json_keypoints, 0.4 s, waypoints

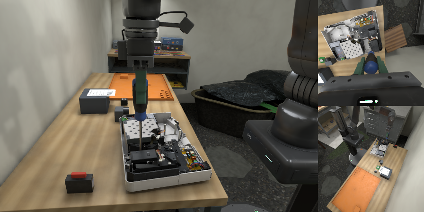R 576 124 227, -1 0 -100, -1 100 0, 33. Camera 566 523 379, -7 -91 -41, -100 6 5
{"arm": {"points": [577.4, 124.7, 346.8, 576.3, 97.8, 226.9, 575.7, 150.8, 226.7]}}

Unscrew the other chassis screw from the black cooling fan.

{"arm": {"points": [578.0, 123.9, 344.4, 577.9, 113.2, 224.4, 575.6, 133.5, 224.4]}}
